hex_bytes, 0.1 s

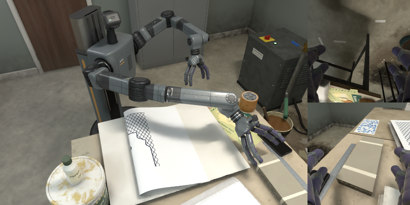R 461 855 623, 57 38 -73, -79 0 -62, 150, tips 22 -84 176, 22 85 176, -22 85 176, -22 -84 176. L 251 945 1288, 10 94 -33, 81 12 58, 140, tips 22 80 176, 22 -80 176, -22 -80 176, -22 80 176. Camera 967, -3 66 75, 100 5 0

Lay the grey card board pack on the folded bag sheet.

7BB7F68758197CA7FA28780088082880074382880074C8288008B282780080080080080080011D800800800800800800800800800800800800
